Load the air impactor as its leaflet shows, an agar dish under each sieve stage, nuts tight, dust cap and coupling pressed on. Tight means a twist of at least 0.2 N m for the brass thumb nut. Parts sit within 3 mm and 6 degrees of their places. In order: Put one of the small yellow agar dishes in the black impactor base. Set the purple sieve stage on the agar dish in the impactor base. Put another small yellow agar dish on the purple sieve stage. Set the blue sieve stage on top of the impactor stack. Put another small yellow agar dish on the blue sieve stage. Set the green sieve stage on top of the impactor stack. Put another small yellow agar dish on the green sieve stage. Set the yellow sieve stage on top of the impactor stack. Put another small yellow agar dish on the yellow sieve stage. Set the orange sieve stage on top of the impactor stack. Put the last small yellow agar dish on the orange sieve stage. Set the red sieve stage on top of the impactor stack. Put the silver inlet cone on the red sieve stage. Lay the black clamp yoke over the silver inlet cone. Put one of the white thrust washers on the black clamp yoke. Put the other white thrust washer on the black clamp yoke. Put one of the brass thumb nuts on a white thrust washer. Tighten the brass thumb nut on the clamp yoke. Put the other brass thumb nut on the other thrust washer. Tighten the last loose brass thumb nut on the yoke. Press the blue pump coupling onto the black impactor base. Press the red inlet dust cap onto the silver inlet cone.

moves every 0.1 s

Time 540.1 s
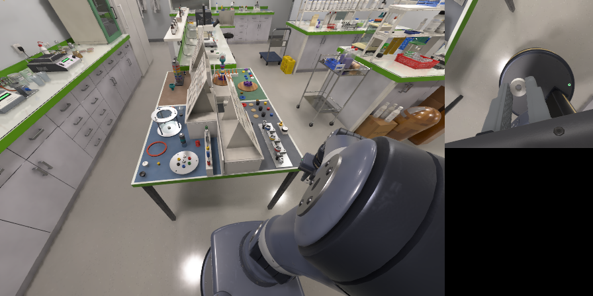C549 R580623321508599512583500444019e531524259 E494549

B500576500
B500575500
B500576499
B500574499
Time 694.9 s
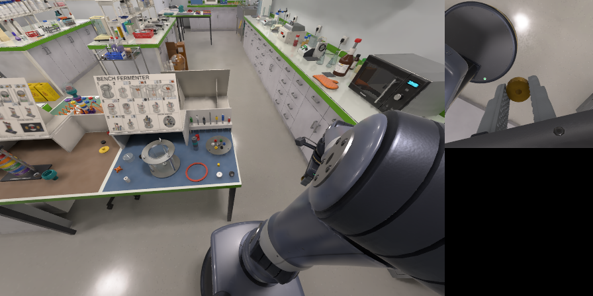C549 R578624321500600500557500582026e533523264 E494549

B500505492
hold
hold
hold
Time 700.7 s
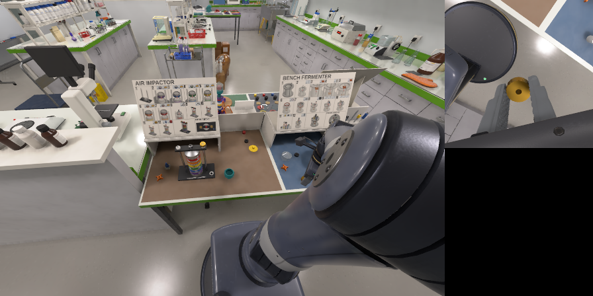C549 R578624321500600500557500582026e533523264 E494549

R475498509500491500500
R461498512500487500500
R452498514500484501500
R448499516500482501500
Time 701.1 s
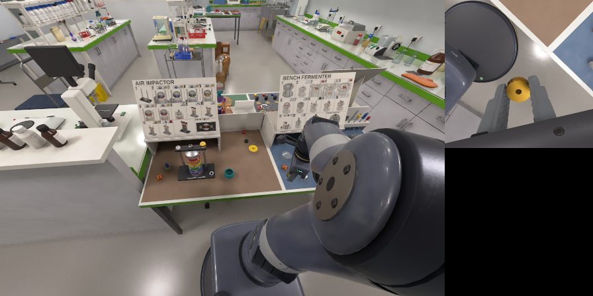C549 R563623326501600499541500591026e532523260 E494549

R450499517500482501500
R450499516500483501500
R450498516501483501500
R449497516501482501500
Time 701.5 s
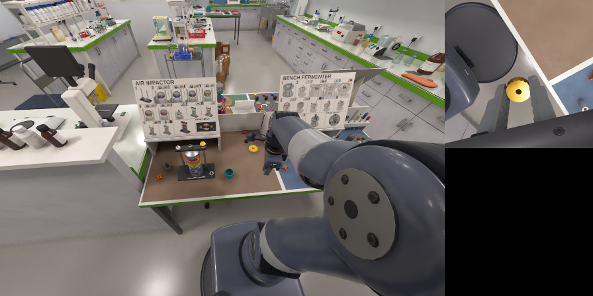C549 R541623333501600500516500599026e534523260 E494549

R448497516500482501500
R448498517500482501500
R448498517500482501500
R449498517500483501500
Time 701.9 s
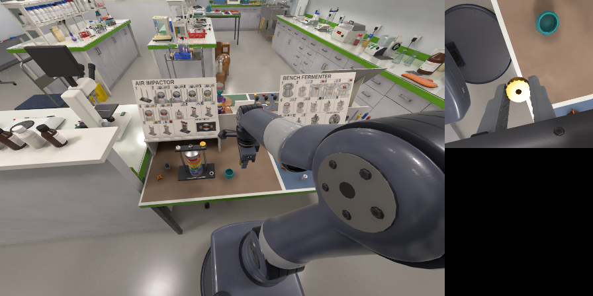C549 R519622340501600500489500599026e535523268 E494549

R449499517500483501500
R450499517500482501500
R450499518500482501500
R450499519500482501500
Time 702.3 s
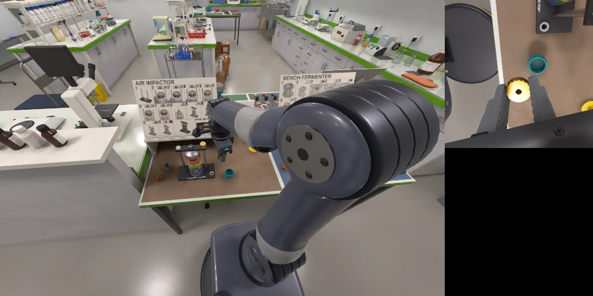C549 R497621348501600500464500593026e529524280 E494549

R449500519500483501500
R449499519500482501500
R451498518500482501500
R451498517500483501500
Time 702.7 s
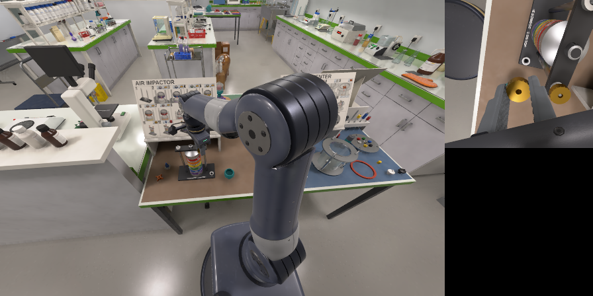C549 R475621356501600500440501580026e518528292 E494549

R452499516500483501500
R453499515500483501500
R456498513500485501500
R466498509500488501500
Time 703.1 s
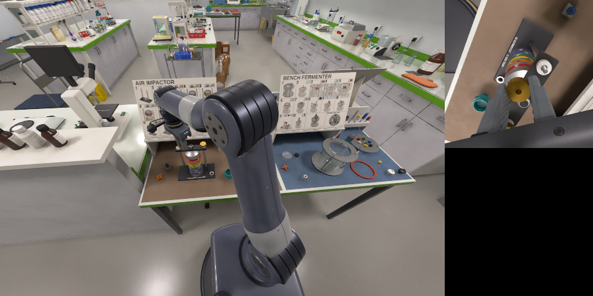C549 R454621362500600500422501563026e506535301 E494549

R477498506500491501500
R489499503
hold
hold
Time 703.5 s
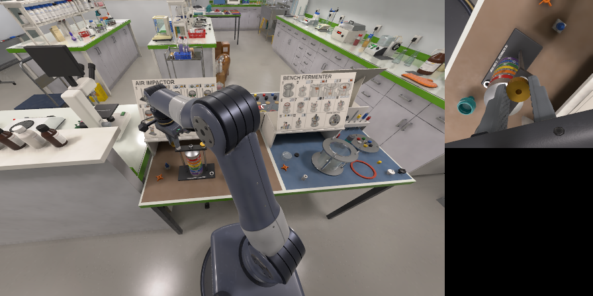C549 R447620364500600499418500557026e502538304 E494549

hold
hold
hold
R502498499
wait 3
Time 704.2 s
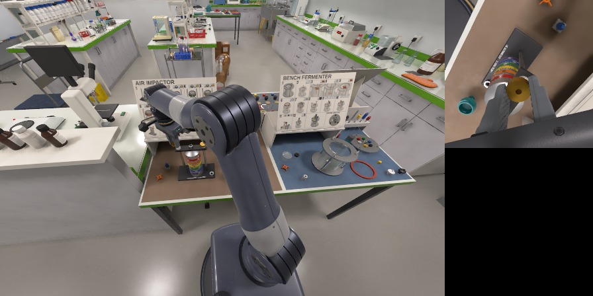C549 R448620364500600499418500557026e502538304 E494549

R504502503
R506505507
R506506508
R505505507501500500500
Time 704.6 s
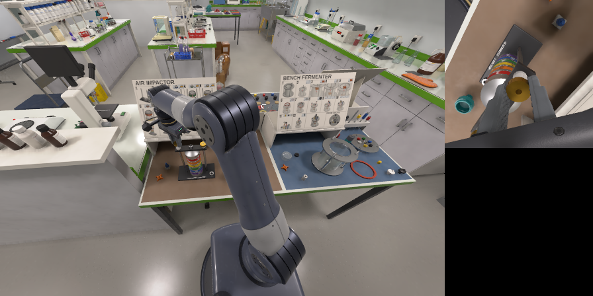C549 R449623367500600499418500557026e502539305 E494549

R504502504
hold
hold
R501499499
R501500499
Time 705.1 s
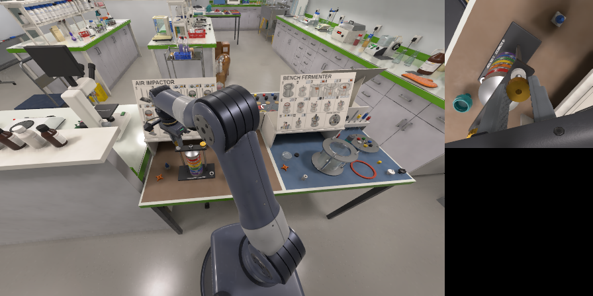C549 R450623368500600500418500557026e502539306 E494549

R500501498
R500503498
R500504498
R501505499
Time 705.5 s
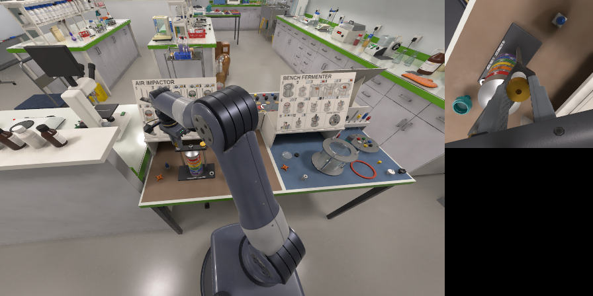C549 R449625367500600500418500557026e502539306 E494549

R501504499
R502504499
hold
R502500499
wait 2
